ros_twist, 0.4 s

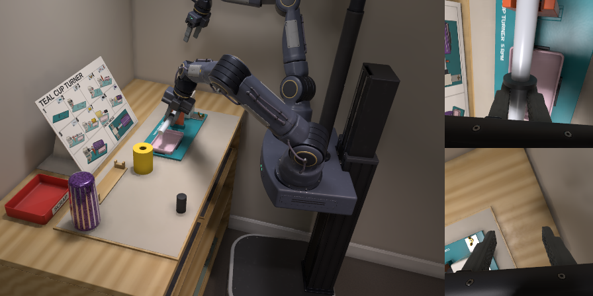R 518 -444 301, 30 -16 -94, -47 -88 0, 60. L 538 -51 106, 33 -6 -94, -93 16 -34, 20. Base. Camera 313 1292 892, 1 -84 -55, -99 -7 9

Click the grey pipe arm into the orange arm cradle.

right_twist: {linear: {x: 0.000, y: 0.000, z: 0.000}, angular: {x: 0.00, y: 0.00, z: 0.00}}
right_gripper: {position: 0.060}
left_twist: {linear: {x: -0.002, y: -0.019, z: -0.012}, angular: {x: 0.00, y: -0.02, z: -0.02}}
left_gripper: {position: 0.000}
cmd_vel: {linear: {x: 0.000, y: 0.000}, angular: {z: 0.000}}
